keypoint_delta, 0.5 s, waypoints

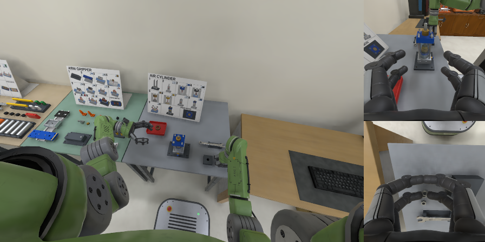R 248 804 261, 0 100 0, -100 0 10, 0, tips 18 -6 129, 18 4 129, -18 12 131, -18 -11 131. L -193 666 387, 96 26 -14, -14 0 -99, 72, tips 18 44 147, 18 -44 147, -18 -43 147, -18 44 146. Base. Camera 825, 0 81 59, 100 0 0

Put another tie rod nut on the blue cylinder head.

R490455511500500505500500491t500513490i500479484m500475482r500525482 L500498500498504496499504505t500500500i500500500m500500500r500500501 B500500500
